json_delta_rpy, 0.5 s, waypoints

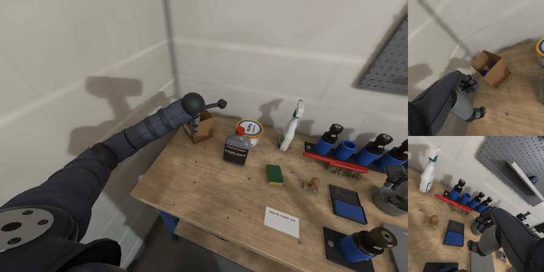R 524 -374 262, 16 -5 -99, 94 -31 17, 35, tips 15 22 124, 21 72 125, 4 72 125, -13 73 122, -27 74 109. L 603 273 232, 5 4 -100, -81 -58 -7, 47, tips 15 -16 124, 21 -77 125, 4 -77 126, -12 -79 122, -28 -80 109. Camera 126 31 693, 66 27 -70, 37 -93 0

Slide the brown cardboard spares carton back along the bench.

{"done": true}
